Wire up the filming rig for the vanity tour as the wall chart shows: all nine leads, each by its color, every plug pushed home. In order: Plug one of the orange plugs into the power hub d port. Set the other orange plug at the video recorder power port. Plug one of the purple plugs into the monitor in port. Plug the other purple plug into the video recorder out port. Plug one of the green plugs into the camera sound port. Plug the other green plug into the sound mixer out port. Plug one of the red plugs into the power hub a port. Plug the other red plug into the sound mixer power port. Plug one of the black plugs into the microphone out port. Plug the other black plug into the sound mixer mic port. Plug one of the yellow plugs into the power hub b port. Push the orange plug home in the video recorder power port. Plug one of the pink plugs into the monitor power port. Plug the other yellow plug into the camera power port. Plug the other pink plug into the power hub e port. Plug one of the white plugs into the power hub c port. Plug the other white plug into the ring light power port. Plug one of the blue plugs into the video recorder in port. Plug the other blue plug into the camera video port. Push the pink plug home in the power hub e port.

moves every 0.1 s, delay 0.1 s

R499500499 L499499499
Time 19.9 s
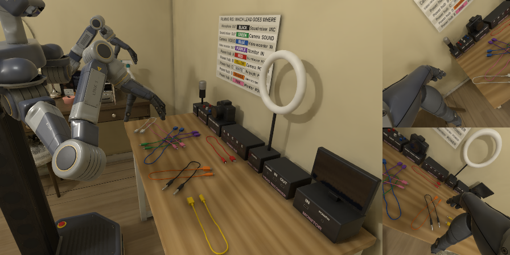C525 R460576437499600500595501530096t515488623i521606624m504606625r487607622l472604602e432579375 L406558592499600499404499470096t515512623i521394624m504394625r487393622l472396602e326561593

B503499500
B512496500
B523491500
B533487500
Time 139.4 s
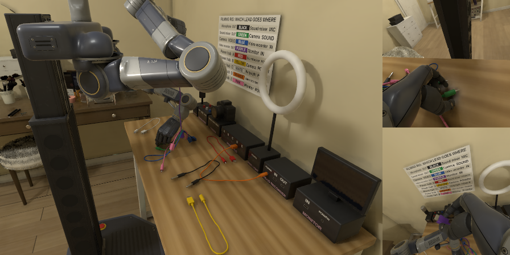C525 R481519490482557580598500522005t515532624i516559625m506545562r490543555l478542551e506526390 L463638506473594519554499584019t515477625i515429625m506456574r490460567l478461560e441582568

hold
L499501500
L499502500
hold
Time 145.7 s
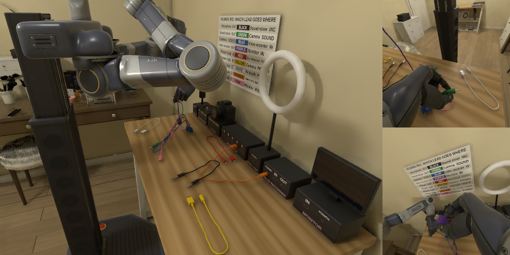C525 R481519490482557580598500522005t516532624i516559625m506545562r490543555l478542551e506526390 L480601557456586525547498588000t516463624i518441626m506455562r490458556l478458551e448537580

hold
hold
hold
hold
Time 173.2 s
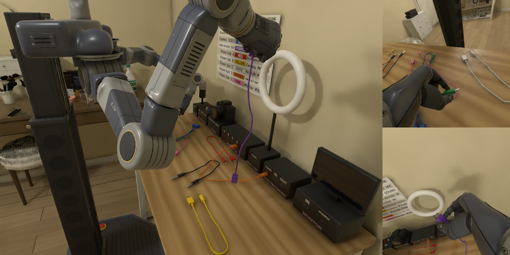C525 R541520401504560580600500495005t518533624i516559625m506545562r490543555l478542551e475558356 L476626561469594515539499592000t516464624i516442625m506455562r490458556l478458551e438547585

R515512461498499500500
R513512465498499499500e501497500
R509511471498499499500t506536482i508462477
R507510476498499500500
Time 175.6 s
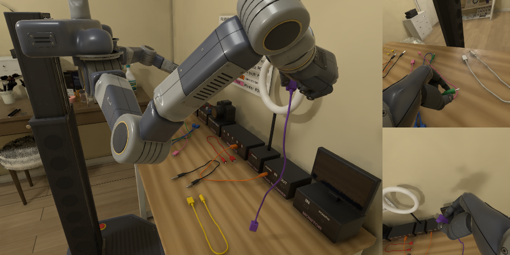C525 R551531372501565576600500499005t519532624i516559625m506545562r490543555l478542551e474554354 L476626561469594515539499592000t516464624i516442625m506455562r490458556l478458551e438547585

hold
Rt501537482i508463478
hold
hold
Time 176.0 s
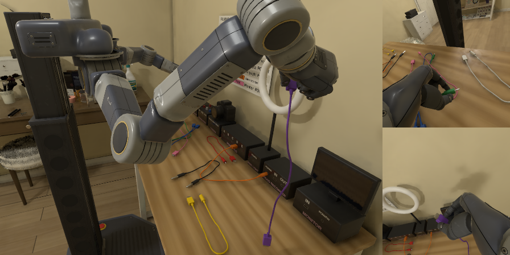C525 R551531372501565576600500499005t518532624i516559625m506545562r490543555l478542551e474554354 L476626561469594515539499592000t516464624i516442625m506455562r490458556l478458551e438547585

hold
hold
hold
hold
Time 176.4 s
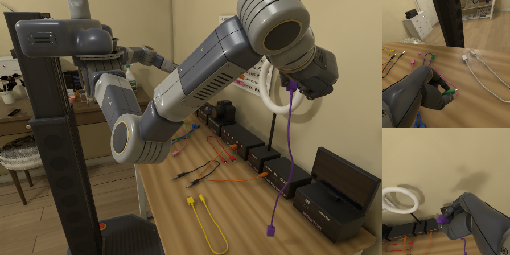C525 R551531372501565576600500499005t518532624i516559625m506545562r490543555l478542551e474554354 L476626561469594515539499592000t516464624i516442625m506455562r490458556l478458551e438547585

hold
hold
hold
Rt501537482
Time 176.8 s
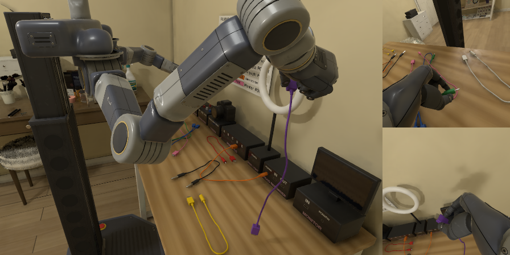C525 R551531372501565576600500499005t518532624i516559625m506545562r490543555l478542551e474554354 L476626561469594515539499592000t516464624i516442625m506455562r490458556l478458551e438547585

hold
hold
hold
hold
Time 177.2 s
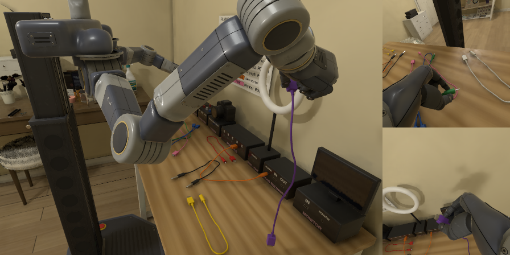C525 R551531372501565576600500499005t515532624i516559625m506545562r490543555l478542551e474554354 L476626561469594515539499592000t516464624i516442625m506455562r490458556l478458551e438547585

hold
hold
hold
hold
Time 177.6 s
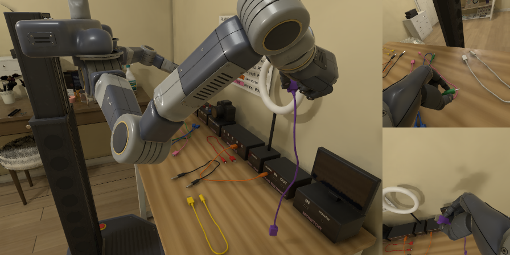C525 R551531372501565576600500499005t513532624i516559625m506545562r490543555l478542551e474554354 L476626561469594515539499592000t516464624i516442625m506455562r490458556l478458551e438547585

hold
Rt508536482
hold
hold
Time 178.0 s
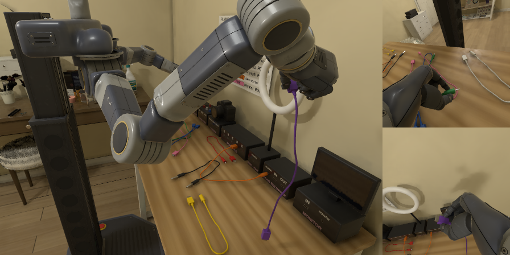C525 R551531372501565576600500499005t513532624i516559625m506545562r490543555l478542551e474554354 L476626561469594515539499592000t516464624i516442625m506455562r490458556l478458551e438547585

hold
hold
hold
hold
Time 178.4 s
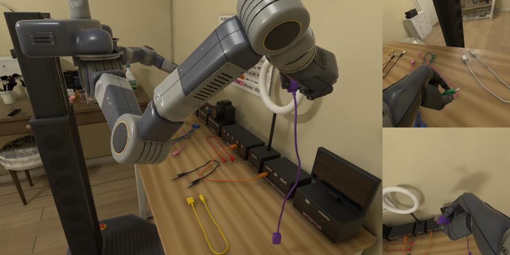C525 R551531372501565576600500499005t514532624i516559625m506545562r490543555l478542551e474554354 L476626561469594515539499592000t516464624i516442625m506455562r490458556l478458551e438547585

hold
hold
hold
hold
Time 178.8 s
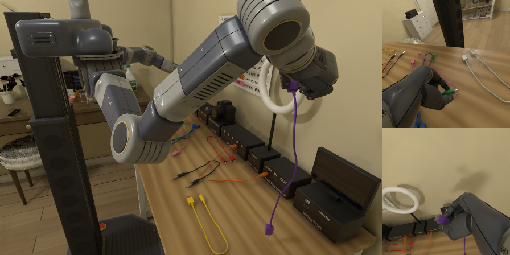C525 R551531372501565576600500499005t514532624i516559625m506545562r490543555l478542551e474554354 L476626561469594515539499592000t516464624i516442625m506455562r490458556l478458551e438547585

Rt508537482
hold
hold
hold
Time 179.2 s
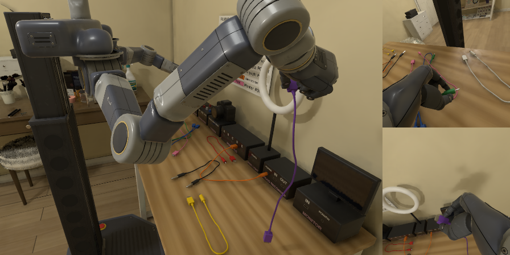C525 R551531372501565576600500499005t515532624i516559625m506545562r490543555l478542551e474554354 L476626561469594515539499592000t516464624i516442625m506455562r490458556l478458551e438547585

hold
hold
hold
hold
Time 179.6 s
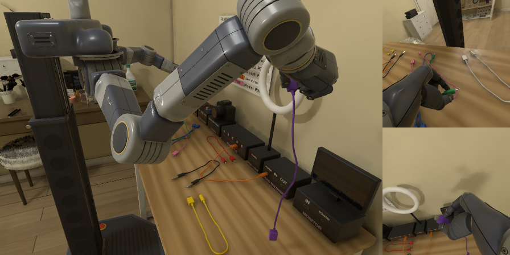C525 R551531372501565576600500499005t515532624i516559625m506545562r490543555l478542551e474554354 L476626561469594515539499592000t516464624i516442625m506455562r490458556l478458551e438547585

hold
hold
Lt501478491
hold
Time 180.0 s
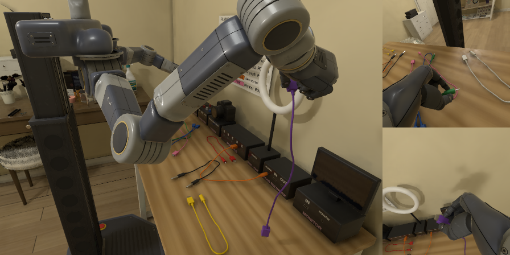C525 R551531372501565576600500499005t516532624i516559625m506545562r490543555l478542551e474554354 L476626561469594515539499592000t516464624i516442625m506455562r490458556l478458551e438547585

hold
hold
hold
hold
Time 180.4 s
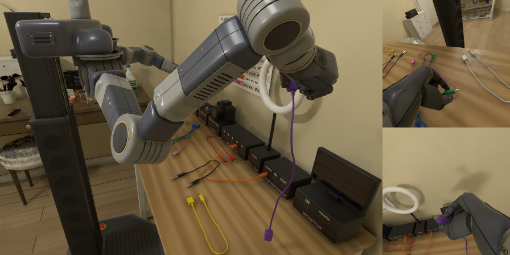C525 R551531372501565576600500499005t516532624i516559625m506545562r490543555l478542551e474554354 L476626561469594515539499592000t516464624i516442625m506455562r490458556l478458551e438547585

hold
hold
hold
hold
